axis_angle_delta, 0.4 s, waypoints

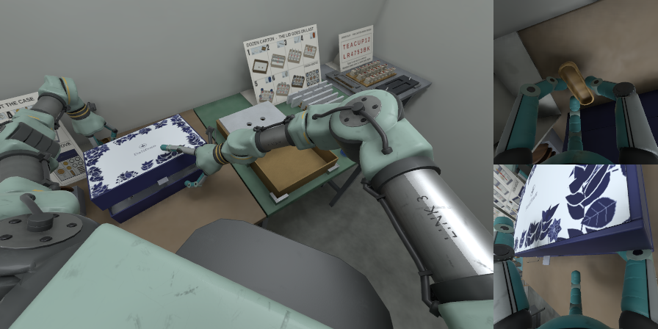R 375 352 94, -15 79 -60, 9 -59 -80, 116, tips 0 -99 138, 40 28 147, -44 26 147. L 378 742 43, 1 2 -100, 92 -39 0, 30, tips 0 25 147, 17 -13 145, -19 -13 145. Base. Head 22 52. Camera 95 33 606, 56 22 -80, 37 -93 0

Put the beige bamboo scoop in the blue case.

right position: 0.0 0.1 0.0; rotation: 0.13 -0.99 -0.04 0.6; gripper: 11.5; thumb: 0.0 0.0 0.0; index: 0.0 0.0 0.0; middle: 0.0 0.0 0.0
left position: 0.0 -0.2 9.7; rotation: 0.99 0.01 -0.14 0.5; gripper: 1.6; thumb: 0.0 -0.8 -0.3; index: 0.1 0.7 -0.1; middle: -0.1 0.6 0.0
base: 0.0 0.0 0.0
head: 0.1 0.0
